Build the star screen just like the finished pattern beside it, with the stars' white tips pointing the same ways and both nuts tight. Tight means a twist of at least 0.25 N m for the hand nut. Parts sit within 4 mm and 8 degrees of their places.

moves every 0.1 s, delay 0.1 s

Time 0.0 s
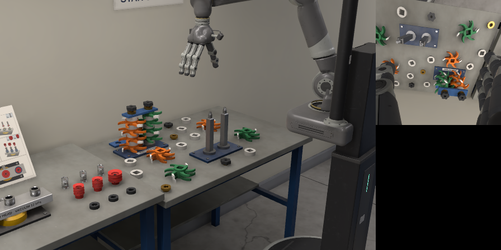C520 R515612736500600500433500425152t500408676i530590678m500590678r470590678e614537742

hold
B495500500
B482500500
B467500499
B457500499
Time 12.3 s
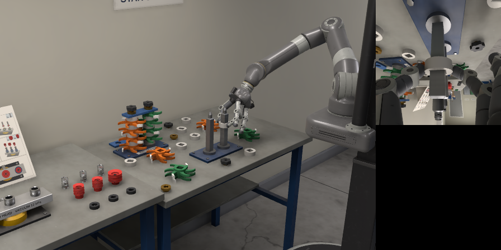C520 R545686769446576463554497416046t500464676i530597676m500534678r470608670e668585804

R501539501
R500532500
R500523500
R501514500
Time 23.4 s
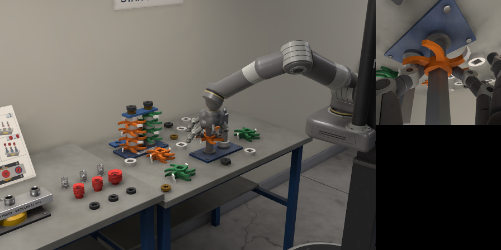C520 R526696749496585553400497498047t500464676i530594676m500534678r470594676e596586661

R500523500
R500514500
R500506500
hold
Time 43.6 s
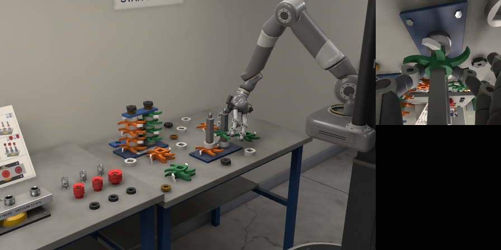C520 R545696768456585470553497415046t500465676i530594676m500533678r470595676e604555740

R501515500
R501508500
R501504499
hold
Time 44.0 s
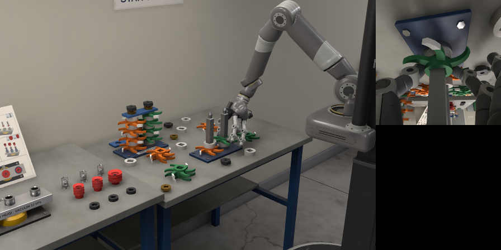C520 R545702768456585470553497415046t500464676i530594676m500534678r470595676e600559743

hold
hold
R500501500t500505499m500492499
Rt500499500m500501500
Rt500498500m500502500
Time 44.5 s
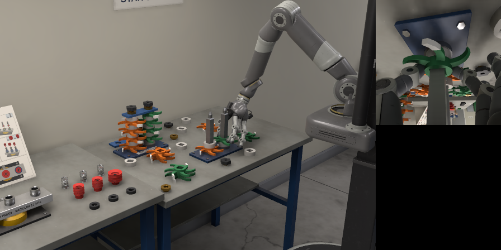C520 R545702768456585470553498415047t500464676i530594676m500534678r470595676e600560743

R501498500t500497500m500503500
R501494500t500496500m500503500
R503489502t500495500i500510495m500505500r500510495
R510482508i500520489r500519489
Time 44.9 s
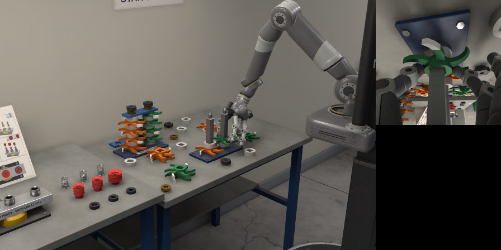C520 R545701768456585470553497415053t500461676i530594676m500537678r470595676e601559743

R517477517i500518490r500520488
R519479529500502501500i500515490m500501500r500519487
R514483538499503501500t500496500i500512491m500503500r500513490
R500488543499504501500t500497500i500510492r500508494
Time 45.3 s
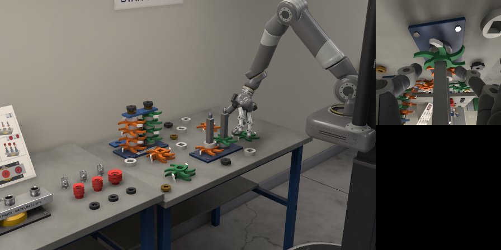C520 R551693776455585471552498414060t500458676i530613666m500541678r470615664e607554744

R486493544499505501500r500505496
R477497543499506501500i500504497r500503498
R473498542499507501500e487520516
R471499541500507502500
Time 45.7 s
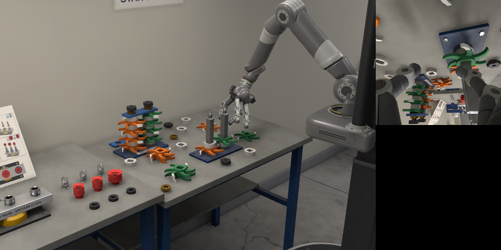C520 R547689795452584473545497411065t500455676i530623658m500543678r470624657e606558752

R470499540500507502500
R471500540500508503500
R471501540500508503500
R471502540500508503500
